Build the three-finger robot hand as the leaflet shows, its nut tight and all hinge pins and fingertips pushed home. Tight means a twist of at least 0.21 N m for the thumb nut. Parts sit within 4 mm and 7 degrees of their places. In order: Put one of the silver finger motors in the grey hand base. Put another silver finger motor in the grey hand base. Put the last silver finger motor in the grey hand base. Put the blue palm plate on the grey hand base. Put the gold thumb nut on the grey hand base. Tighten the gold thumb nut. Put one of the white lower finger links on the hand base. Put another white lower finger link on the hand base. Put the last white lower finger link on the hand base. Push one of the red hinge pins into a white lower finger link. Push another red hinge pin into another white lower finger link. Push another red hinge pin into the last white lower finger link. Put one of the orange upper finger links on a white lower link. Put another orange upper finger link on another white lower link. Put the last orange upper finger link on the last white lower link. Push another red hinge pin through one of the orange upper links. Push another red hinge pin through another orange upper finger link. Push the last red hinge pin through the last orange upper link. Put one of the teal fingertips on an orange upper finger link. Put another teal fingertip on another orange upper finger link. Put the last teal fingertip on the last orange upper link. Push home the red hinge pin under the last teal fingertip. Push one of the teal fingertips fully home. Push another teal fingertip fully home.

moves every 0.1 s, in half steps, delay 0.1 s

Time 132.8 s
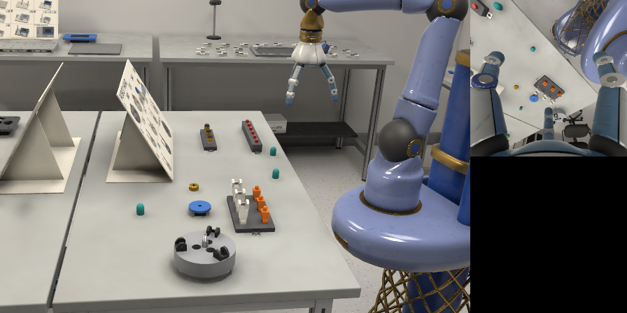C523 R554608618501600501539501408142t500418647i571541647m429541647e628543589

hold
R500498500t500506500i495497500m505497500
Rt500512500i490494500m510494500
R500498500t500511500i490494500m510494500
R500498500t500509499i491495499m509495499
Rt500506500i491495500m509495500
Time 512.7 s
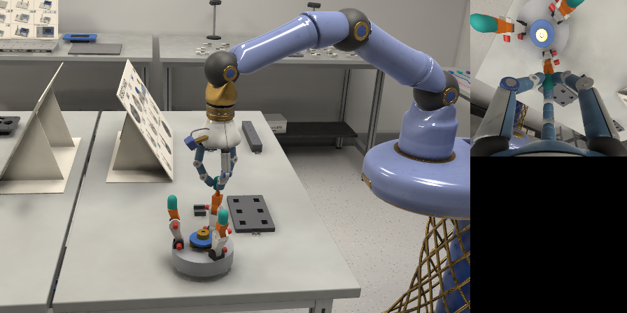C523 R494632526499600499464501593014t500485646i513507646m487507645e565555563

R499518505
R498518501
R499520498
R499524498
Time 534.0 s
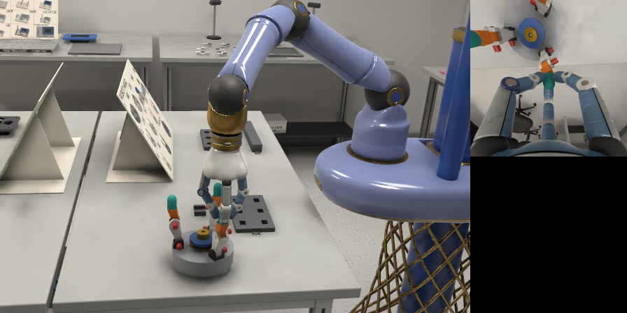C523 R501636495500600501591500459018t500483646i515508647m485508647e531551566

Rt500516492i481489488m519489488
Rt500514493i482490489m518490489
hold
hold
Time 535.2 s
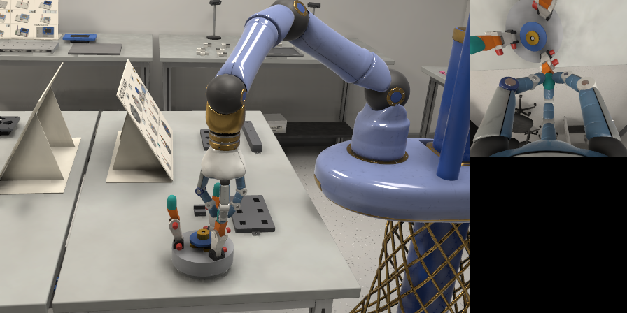C523 R500637496500600501591500459014t500485645i513507645m487507645e530551567

hold
R498498501497500499500t500507497i491495496m509495496
R498494501496500498500t500499500i499500500m501500500
R498494501i501500500m499500500
Rt500499500i501501500m499501500
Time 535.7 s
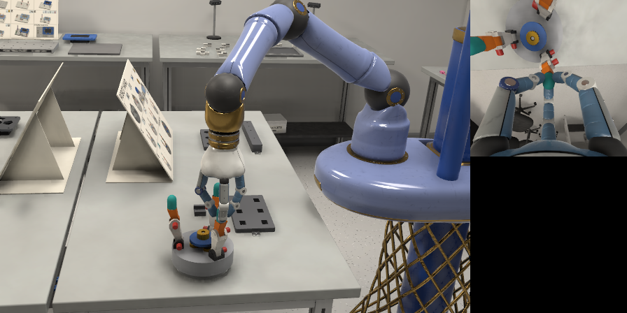C523 R499636497501600499591499459016t500484646i514508646m486508646e530550568

R500498500t500499499i501501499m499501499
Rt500498499i502501499m498501499
Rt500497499i503501499m497502499
Rt500498500i502501500
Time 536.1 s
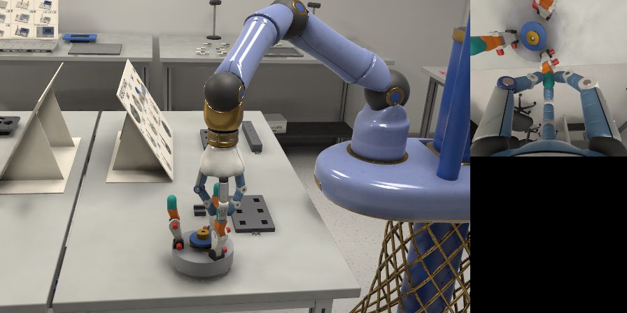C523 R499636497501600499591499459020t500482645i516509645m485509645e530550568

Rt500497501i502502501m497502501
Ri502502501
Rt500498501m498501501
R500492500t500498501
R500478500m499501501
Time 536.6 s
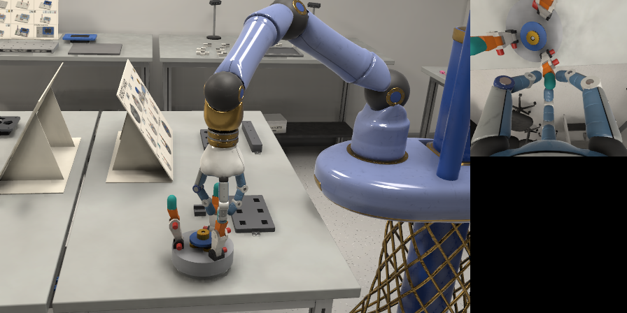C523 R499636497501600499591499459027t500478646i519511646m481511646e530550568

R501466502
R501458502
R498460501
R498466501
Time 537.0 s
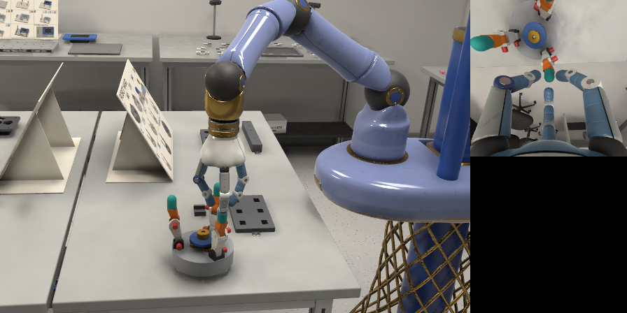C523 R499628497501600499591499459029t500477647i519511646m480512647e532547569

R500476500
R500486500
R500494500
hold
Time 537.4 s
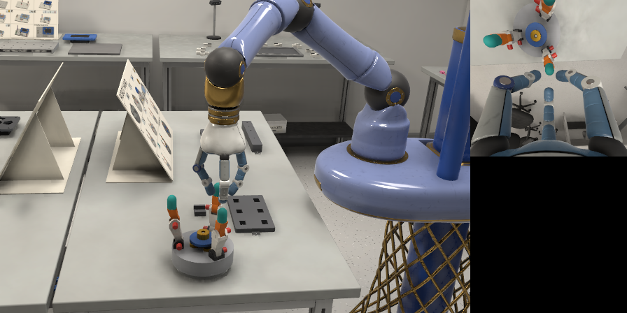C523 R499624497501600499591499459029t500477647i519511646m480512647e533546569

R503498501
hold
hold
hold
R504500502498512501500t500505500i497498501m504497500
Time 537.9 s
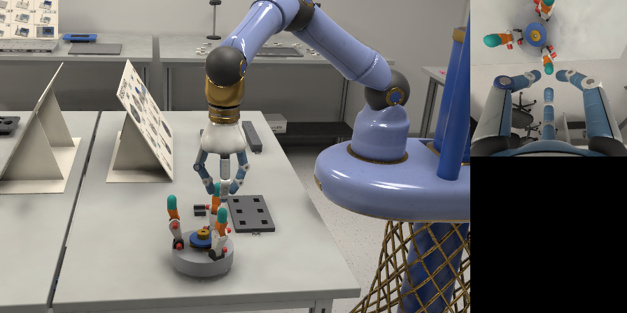C523 R500624497501600499591499459029t500477647i519511646m480512647e533546569

R508500505499526503500
R513500506499542505500t500502500i499499500m501499500
R520502507500554507500t500506497i492495496m509495496
R525504511498568508500t500501500i498499500m501499500e531464505
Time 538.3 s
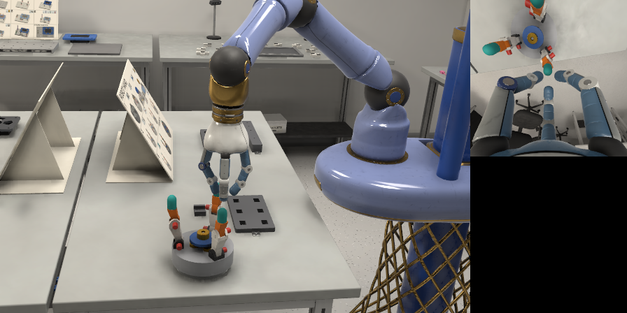C523 R501624497498600498580501440022t500481647i517510647m483510647e537541570

R526506512495576510500e535462504
R526508512492580510500
R526510512492582510500
R523514512489582509500
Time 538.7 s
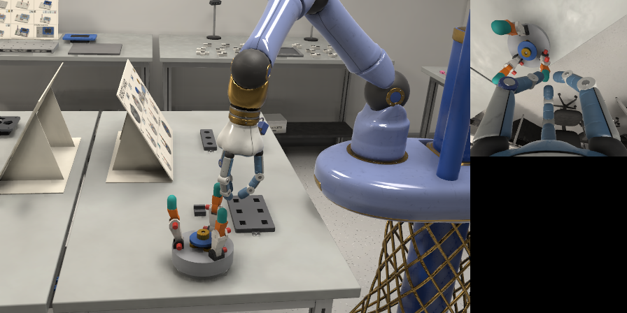C523 R506626499490599497537501407019t500482647i515509647m485508647e545533570

R521518511487580510500
R518522510485580509500
R516522507485578509500
R515522505484576508500
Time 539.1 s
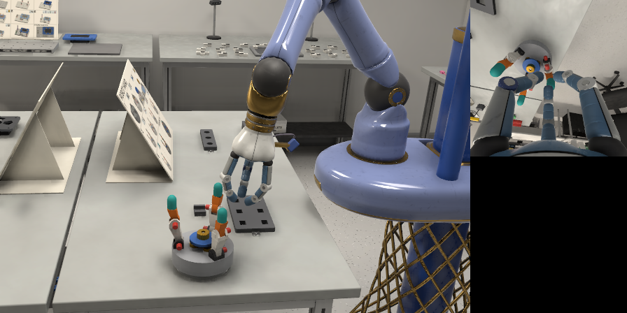C523 R509630500481598496480492402019t500482647i515509647m485508647e554527566

R512522504484572508500
R508522502482566509500
R505522501484556508500
R504524502489540504500
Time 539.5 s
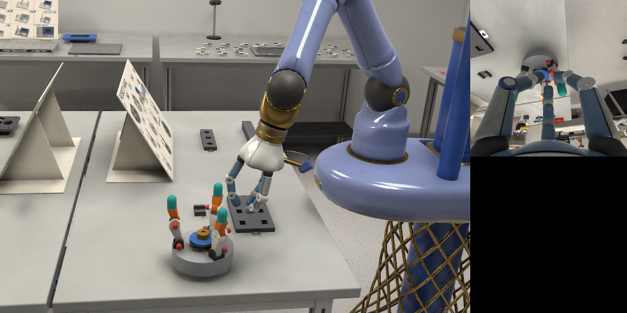C523 R511635501474596496437479426019t500482647i515509647m485508647e559526561

R501530502492524502500
R500540500497512502500
R500548500498504501500
R499546498
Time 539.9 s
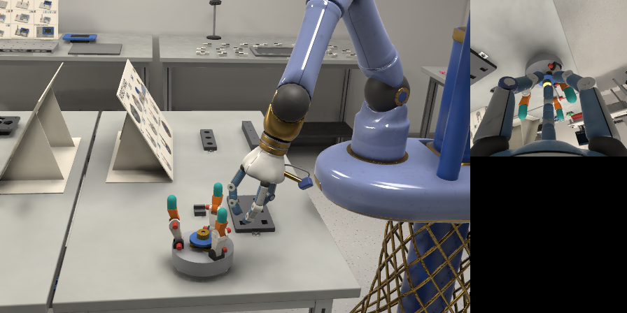C523 R510642501471596496426475438019t500482647i515509647m485508647e558528557

R498536497e482518485
R496520498
R497508499
hold
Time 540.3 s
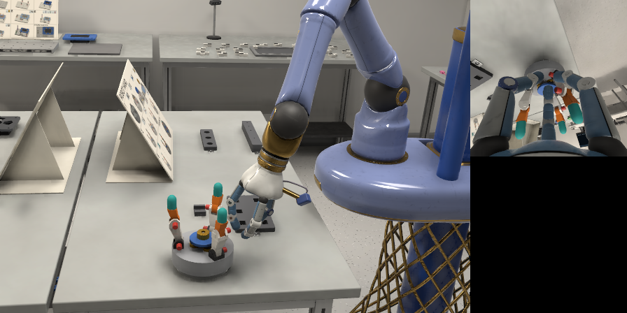C523 R510648501471596495426475438019t500482647i515509647m485508647e555531554

hold
hold
R495500496
R491500493
R491500493
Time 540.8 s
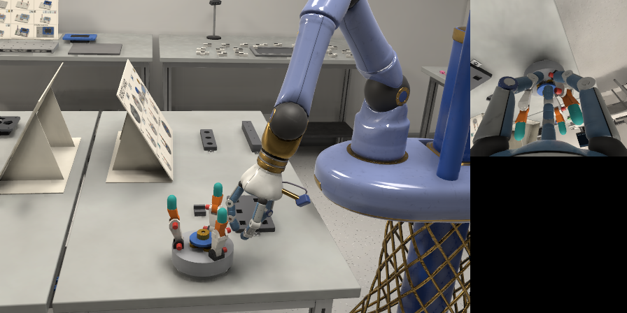C523 R509648500471596495426474438019t500482647i515509647m485508647e555531554

R492500495
R495500496
hold
R499500498
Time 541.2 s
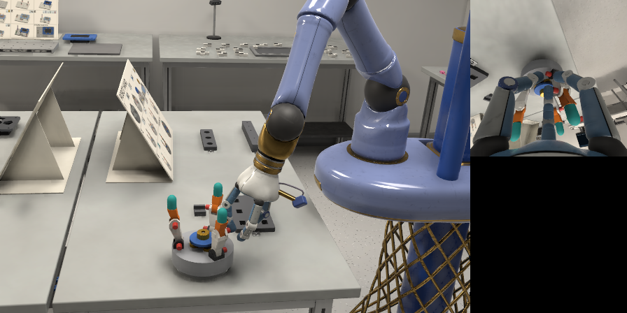C523 R508649499471596495426475438019t500482647i515509647m485508647e554532554

hold
hold
hold
hold
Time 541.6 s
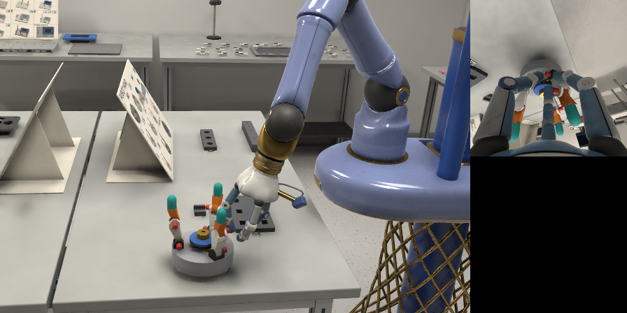C523 R508649499471596495426474438019t500482647i515509647m485508647e554532554

R510492508
R519480516
R520458514
R514438508
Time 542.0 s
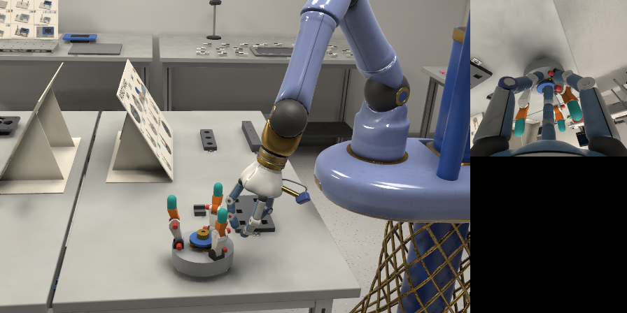C523 R511644501471595495426474438019t500482647i515509647m485508647e557529556

R511420507
R511408510
R510412508
R507424508
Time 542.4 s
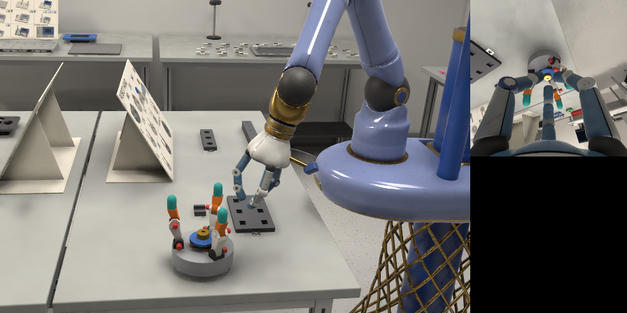C523 R513627503471595495426474438019t500482647i515509647m485508647e565521565

R503442505
R502460503
R501478502
R500490500
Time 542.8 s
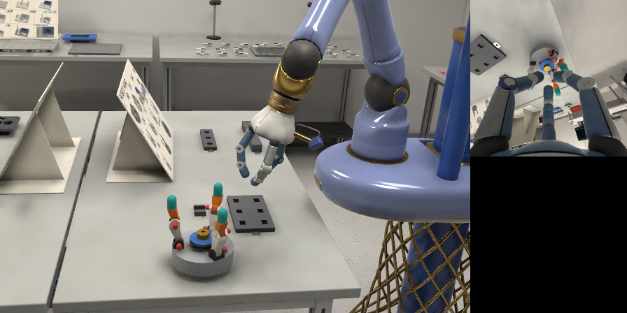C523 R514618504471596495426474438019t500482647i515509647m485508647e570519568

R500496500
hold
hold
R509490507t500495500i505503500m496503500
R516480511t500489500i510506500m491506500
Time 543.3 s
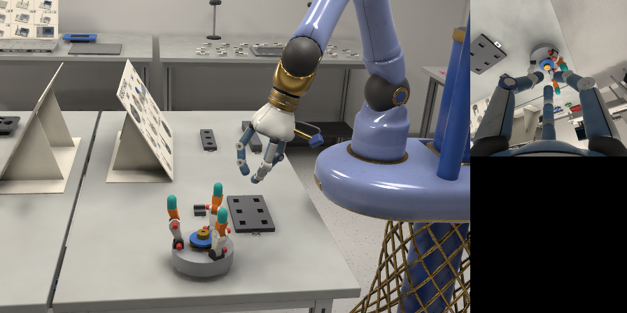C523 R514616504471596495426474438021t500481647i516509647m484509647e570518569

R523472514t500484500i514508500m486508500
R521472515t500482500i516509500m484509500
R517476513t500485500i514508500m485508500
R515482510
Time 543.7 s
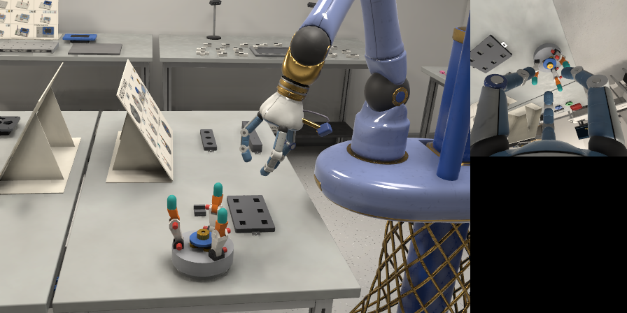C523 R518611507471595495426474438059t500462647i532519647m468518647e577515572

R510490505m495503500
R505494504
hold
R501500502
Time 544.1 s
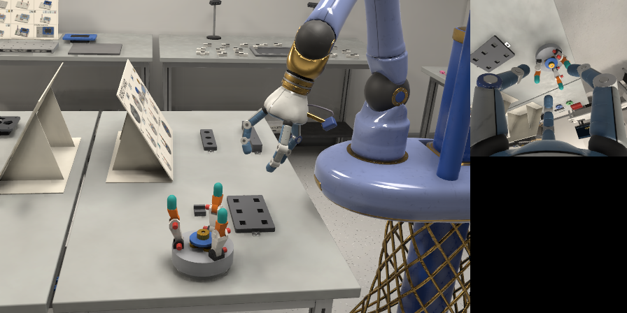C523 R520609508471596495426474438069t500457647i537521647m463521647e579515573

hold
hold
hold
hold
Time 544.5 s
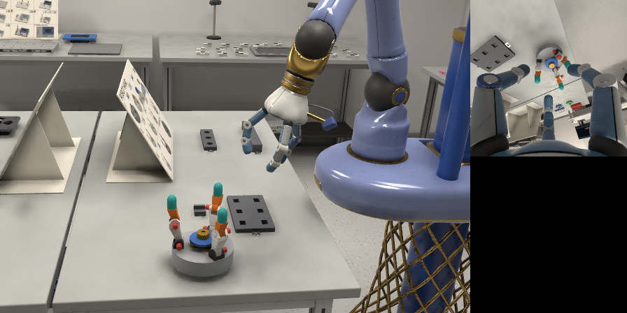C523 R520610508471596495426474438069t500457647i537521647m463521647e579515573

hold
hold
hold
hold
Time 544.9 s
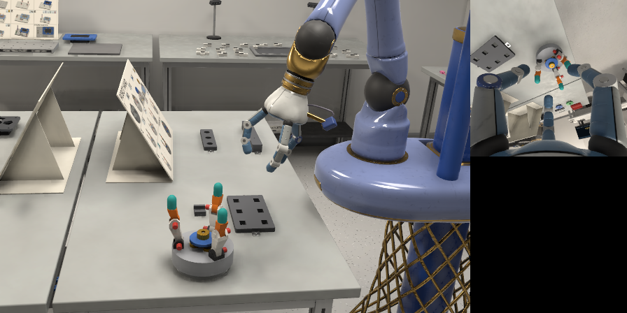C523 R520610508471596495426474438069t500457647i537521647m463521647e579515573

done
